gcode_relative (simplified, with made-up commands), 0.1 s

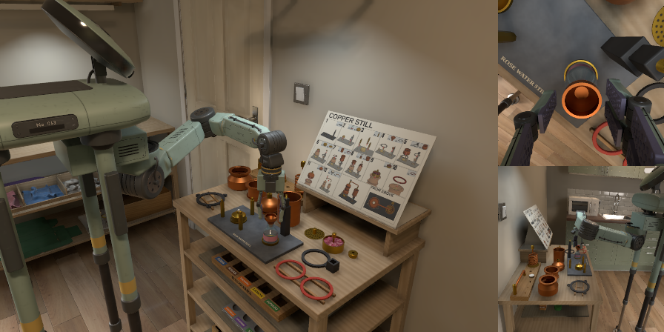R 565 -223 120, 0 0 -100, 72 -70 1, 54. Base. Camera -121 -1011 715, 56 74 -38, 80 -61 0

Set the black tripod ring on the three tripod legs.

G91 G1 X0.1 Y5.5 Z12.8
